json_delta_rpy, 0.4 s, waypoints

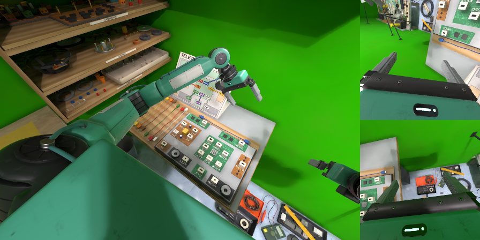R 512 -284 256, 64 -7 -77, -10 -99 0, 110. L 647 49 300, 6 -70 -71, 16 71 -68, 110. Base. Head 32 50. Camera 121 40 707, 54 34 -77, 53 -85 0

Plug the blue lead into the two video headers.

{"right": {"position": {"x": 0.4, "y": 0.3, "z": 0.6}}, "left": {"position": {"x": -16.9, "y": -10.6, "z": -50.0}, "rotation": {"roll": 18.0, "pitch": -0.7, "yaw": -16.6}}, "base": {"forward": 0.4, "left": 0.3, "turn_left": 0.0}, "head": {"pan": 0.0, "tilt": -0.1}}
